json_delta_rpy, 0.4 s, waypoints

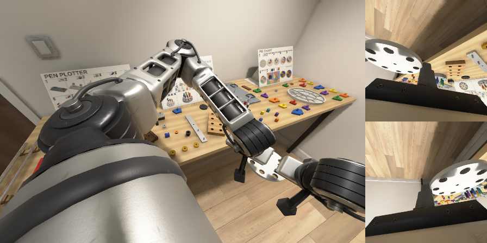R 447 35 905, 54 15 -83, -27 96 -1, 0. L 407 169 904, 53 16 -83, -28 96 1, 0. Base. Head 58 42. Camera 84 71 1272, 39 63 -67, 85 -53 0

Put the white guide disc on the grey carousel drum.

{"right": {"position": {"x": -1.2, "y": 2.2, "z": 0.6}, "rotation": {"roll": 0.4, "pitch": 0.1, "yaw": 0.4}}, "left": {"position": {"x": 0.8, "y": -2.0, "z": 0.6}, "rotation": {"roll": -0.4, "pitch": -0.2, "yaw": -0.3}}, "base": {"forward": 16.4, "left": 0.1, "turn_left": 1.1}, "head": {"pan": -0.1, "tilt": 0.0}}
